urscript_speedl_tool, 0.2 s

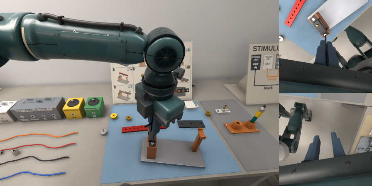R 380 220 102, 0 100 -1, 92 0 39, 26. L 39 281 215, 0 100 0, 57 0 -82, 3. Base. Head -6 37. Camera 1300, 0 60 80, 100 0 0

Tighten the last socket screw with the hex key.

speedl(in_tool([0.000, 0.000, 0.000, 0.00, 0.00, 0.00]), a=5) # right
rq_move(194) # right
speedl(in_tool([0.000, 0.000, 0.000, -0.02, -0.03, -2.02]), a=5) # left
rq_move(255) # left
set_base([0.000, 0.000, 0.00])
set_head([0.00, 0.00])
